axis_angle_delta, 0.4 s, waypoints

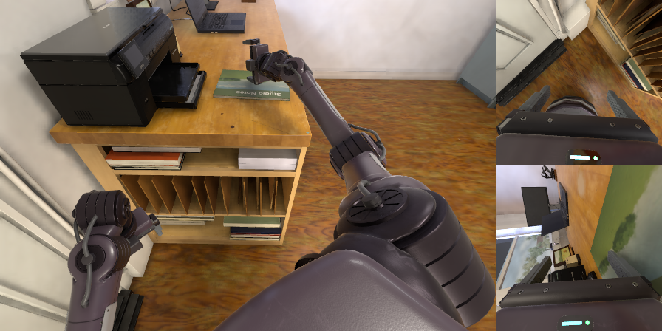R 722 -646 871, 91 -32 -26, -25 8 -97, 109. L 479 -25 660, 17 1 -98, 1 -100 -1, 110. Head -44 46. Camera 113 -58 1205, 50 -48 -72, -69 -72 0

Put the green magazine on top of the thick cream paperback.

right position: -3.4 1.8 -2.1; rotation: 0.00 0.00 1.00 5.0
left position: 0.0 0.0 0.0; rotation: 0.61 -0.74 -0.29 0.1
